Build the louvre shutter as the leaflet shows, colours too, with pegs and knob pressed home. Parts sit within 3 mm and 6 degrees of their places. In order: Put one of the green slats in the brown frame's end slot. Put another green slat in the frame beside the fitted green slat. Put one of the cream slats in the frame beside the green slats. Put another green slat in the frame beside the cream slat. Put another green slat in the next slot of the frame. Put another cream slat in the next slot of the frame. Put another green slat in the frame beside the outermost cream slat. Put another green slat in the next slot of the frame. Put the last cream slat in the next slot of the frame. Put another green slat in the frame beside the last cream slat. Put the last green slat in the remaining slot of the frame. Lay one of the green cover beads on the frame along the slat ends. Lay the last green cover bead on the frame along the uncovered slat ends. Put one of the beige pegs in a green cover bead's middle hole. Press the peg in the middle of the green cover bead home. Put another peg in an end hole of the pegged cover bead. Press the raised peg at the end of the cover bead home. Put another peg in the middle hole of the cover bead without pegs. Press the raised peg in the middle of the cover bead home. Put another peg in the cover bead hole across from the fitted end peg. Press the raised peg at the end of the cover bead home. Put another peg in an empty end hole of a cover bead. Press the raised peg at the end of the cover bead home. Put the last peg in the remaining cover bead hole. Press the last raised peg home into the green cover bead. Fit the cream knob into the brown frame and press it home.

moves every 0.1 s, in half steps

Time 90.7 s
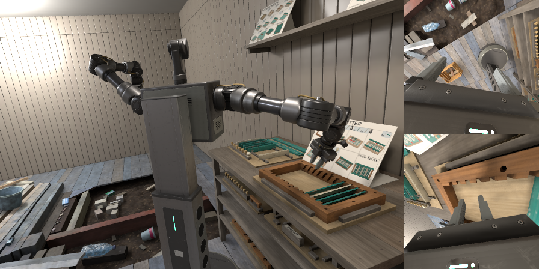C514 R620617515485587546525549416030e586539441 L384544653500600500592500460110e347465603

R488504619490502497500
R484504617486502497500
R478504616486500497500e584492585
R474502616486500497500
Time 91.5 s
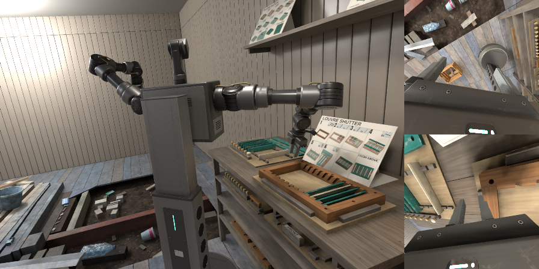C514 R611618561491595530525531408030e617531479 L384544653500600500592500460110e346465603

R474500616486500497500e552462664 Le502500498
R476500614486500497500
R474502616486502497500
R478500616486502495500
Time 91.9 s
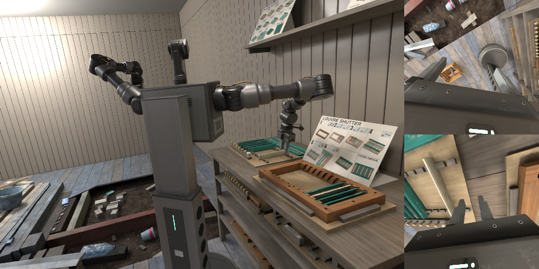C514 R606618583494598520525521406030e625524511 L384544653500600500592500460110e347465603

R478498616486502495500
R480498617486500497500
R480500615486500497500
R482500617488500497500e457490644
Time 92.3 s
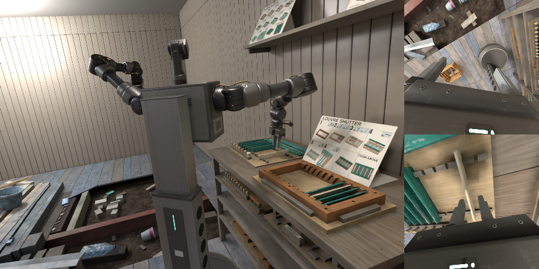C514 R602618606496599511525512404030e622522542 L384544653500600500592500460110e347465603

R482500617490502497500e448492636
R484498617490502497500e439494631
R484500617492502495500
R484500615492500495500
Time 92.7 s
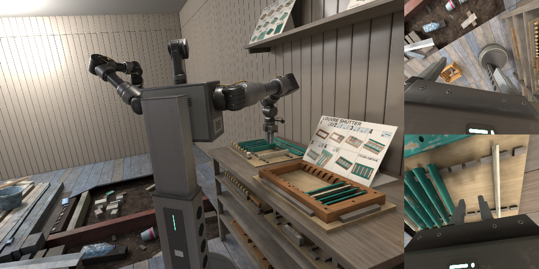C514 R599618629498600505524505403030e610521568 L384544653500600500592500460110e347465603

R485506611492500497500
R488512599492500497500
R490522575
R495528548498500498500
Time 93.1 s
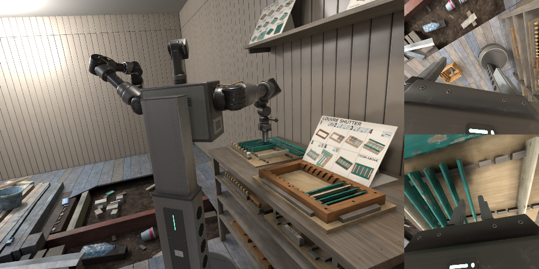C514 R596621646499600500524500403030e592525588 L384544653500600500592500460110e347465603

R500528522
R501522506
R502514500
hold
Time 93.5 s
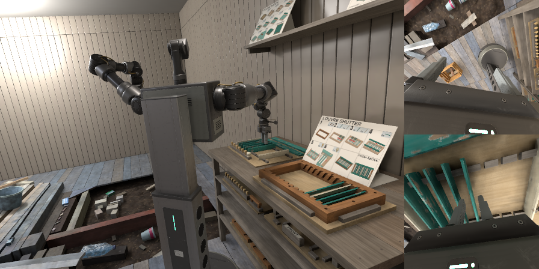C514 R596625648500600500524500403030e588530592 L384544652500600500592500460110e347465603

R500502500
hold
hold
hold
R502518500
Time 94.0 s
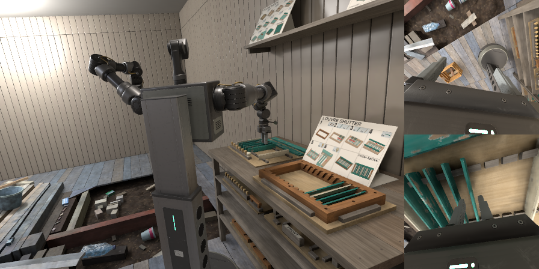C514 R596625648500600500524500403030e588530592 L384544653500600500592500460110e347465603

R500534500
R500542500
R500532502
R500520500
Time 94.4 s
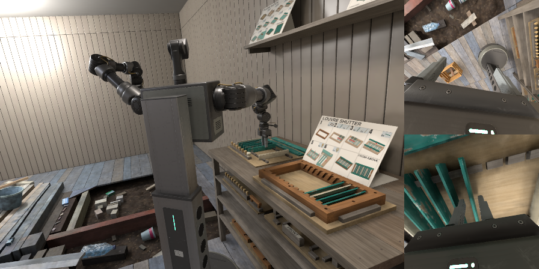C514 R596632648500600500524500403030e586535593 L384544653500600500592500460110e347465603

R500508500
hold
R500500500500500500470
hold
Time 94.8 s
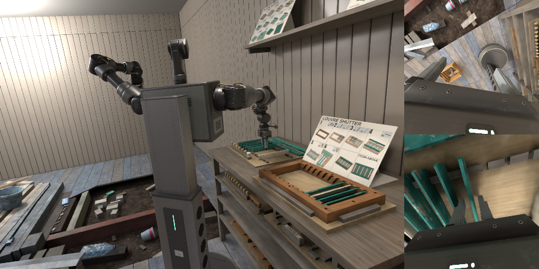C514 R596633648500600500524500403029e585536593 L384544653500600500592500460110e347465603

hold
hold
hold
hold
R500496500
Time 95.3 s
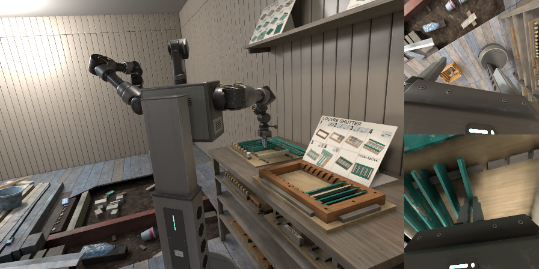C514 R596633648500600500524500403007e585536593 L384544653500600500592500460110e347465603

R500476500
R500452500
R500426498
R501416492
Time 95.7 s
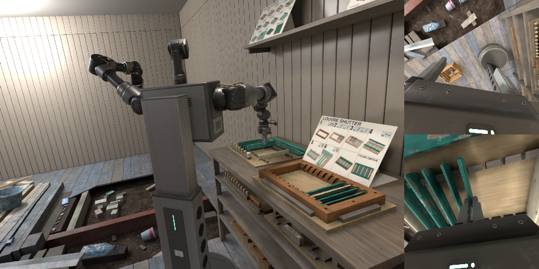C514 R596625648500600500524500403007e588530592 L384544653500600500592500460110e347465603

R502430476
R507456454502500502500
R512482425506500503500e578468419
R514494401508500503500
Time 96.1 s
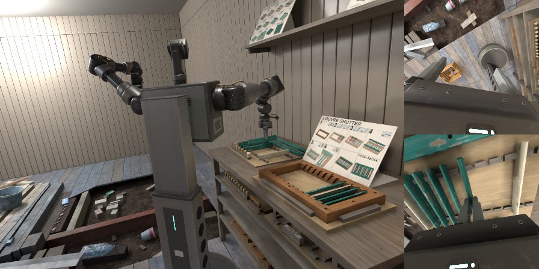C514 R597615641500600502525502403007e598521582 L384544653500600500592500460110e347465603

R516498383508500503500
R514498379508500505500
R514500381508498505500
R514500381510498503500
